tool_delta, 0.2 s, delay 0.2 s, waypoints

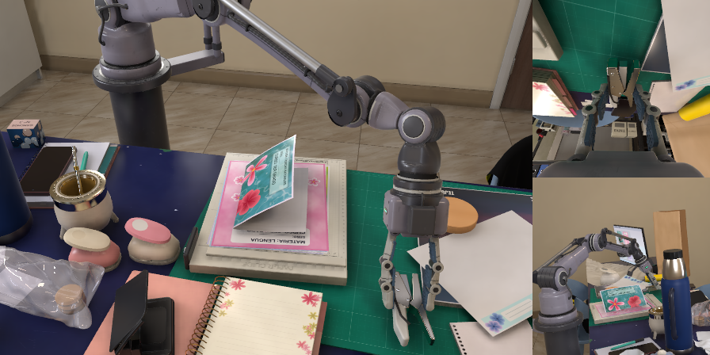R 196 555 479, -3 90 -43, 100 0 -7, 41. Camera 602, 0 59 81, 100 1 0

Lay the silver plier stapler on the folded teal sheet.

R506442391500500500491
